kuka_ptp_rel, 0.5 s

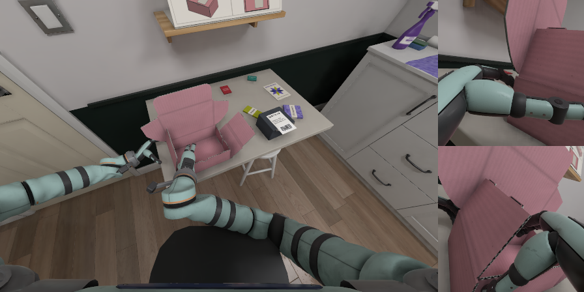R joints 32 -6 -62 104 -6 -113 120, 407 122 843, 45 24 -86, 88 -29 38, 81, tips 12 -10 102, 18 89 104, 4 89 105. L joints 36 69 -66 91 24 42 72, 473 217 797, 4 -92 -39, -93 10 -35, 74, tips 69 17 83, 26 -71 105, 4 -68 105. Torso joints 205. Base. Head 0 47. Camera 159 3 1313, 54 0 -84, 0 -100 0

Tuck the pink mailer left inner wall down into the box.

R: PTP_REL {A1 3.59, A2 3.22, A3 -2.53, A4 2.09, A5 6.89, A6 -2.50, A7 3.34}
L: PTP_REL {A1 8.15, A2 -3.22, A3 -6.08, A4 -12.81, A5 -16.46, A6 15.17, A7 0.60}
L: GRIP(70.6)
